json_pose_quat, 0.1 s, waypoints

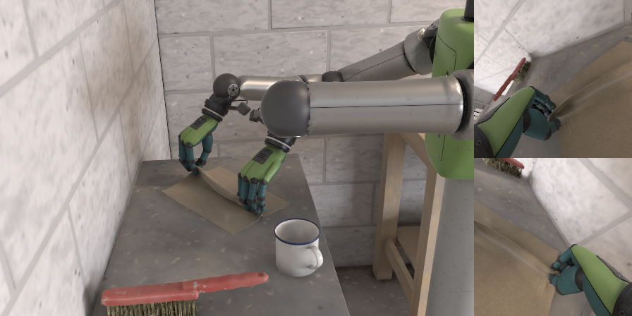R 658 -111 38, 2 2 -100, 72 69 3, 0, tips 13 46 121, 18 57 126, 3 54 124, -13 50 122, -28 51 109. L 493 42 31, 2 2 -100, -63 -77 -3, 9, tips 15 -36 124, 21 -60 125, 4 -61 125, -12 -60 121, -27 -61 109. Camera 350 1045 625, 16 -89 -43, -99 -15 -4
{"right": {"position": [0.658, -0.111, 0.038], "rotation": [0.007, 0.393, 0.919, 0.014], "gripper": 0.000, "thumb": [0.013, 0.046, 0.121], "index": [0.018, 0.057, 0.126], "middle": [0.003, 0.054, 0.124], "ring": [-0.013, 0.050, 0.122], "little": [-0.028, 0.051, 0.109]}, "left": {"position": [0.493, 0.042, 0.031], "rotation": [0.014, -0.942, 0.335, -0.005], "gripper": 0.009, "thumb": [0.015, -0.036, 0.124], "index": [0.021, -0.060, 0.125], "middle": [0.004, -0.061, 0.125], "ring": [-0.012, -0.060, 0.121], "little": [-0.027, -0.061, 0.109]}}

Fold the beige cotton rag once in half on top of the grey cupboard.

{"right": {"position": [0.658, -0.111, 0.037], "rotation": [0.008, 0.400, 0.916, 0.016], "thumb": [0.019, 0.068, 0.110], "index": [0.019, 0.037, 0.118], "middle": [0.005, 0.048, 0.122], "ring": [-0.013, 0.049, 0.122]}, "left": {"rotation": [0.014, -0.942, 0.337, -0.005], "gripper": 0.015, "thumb": [0.015, -0.032, 0.125], "index": [0.021, -0.062, 0.126], "middle": [0.004, -0.063, 0.126], "ring": [-0.012, -0.062, 0.122], "little": [-0.028, -0.064, 0.110]}}
